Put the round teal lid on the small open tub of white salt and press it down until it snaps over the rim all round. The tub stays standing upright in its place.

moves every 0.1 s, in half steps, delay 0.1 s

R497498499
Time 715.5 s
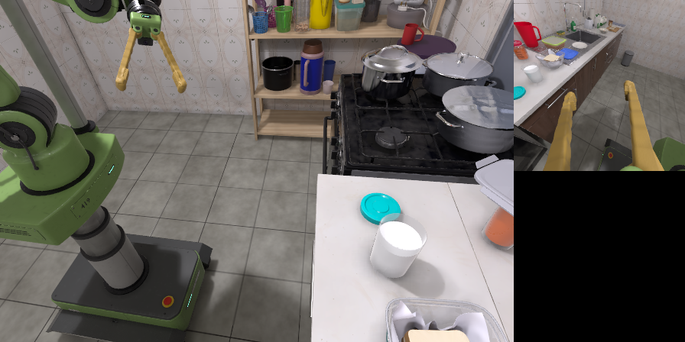C544 R444569385517548414411471466096e309478404

R507502501500498500500
R520510502502496499500
R540522503504492498500
R557530502505488496500
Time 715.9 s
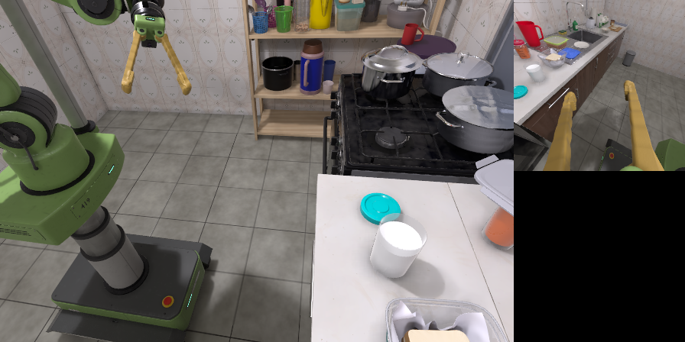C544 R449572385520549415412472463096e313477406

R576540501507484495500
R590548502508480494500
R598552500508478494500
R601554503508478494500
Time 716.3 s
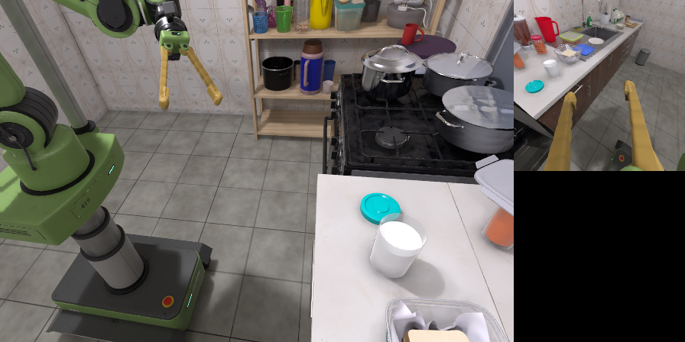C544 R470584385533552422417477449096e329474411

R601554503508478494500
R601554503510478494500
R601554503510478494500
R603554502511476495500
